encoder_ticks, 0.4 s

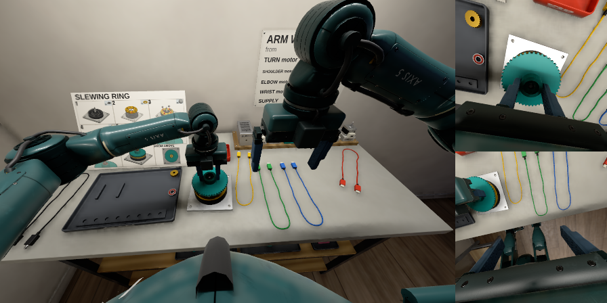R joints 95 39 -66 123 -71 110 -92, 327 -133 255, 0 0 -100, 0 -100 0, 110. L joints 80 21 -82 97 -99 96 -103, 439 36 90, 0 0 -100, 3 -100 0, 42. Torso joints 407. Base. Camera 113 -5 482, 75 -4 -66, -6 -100 0
3130,2494,1302,3450,1245,3305,1006,110,2956,2283,1117,3149,922,3135,877,42,407,0,0,2048

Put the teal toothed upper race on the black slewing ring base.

3130,2494,1302,3450,1245,3305,1006,110,2946,2285,1110,3149,912,3125,874,31,407,0,0,2048
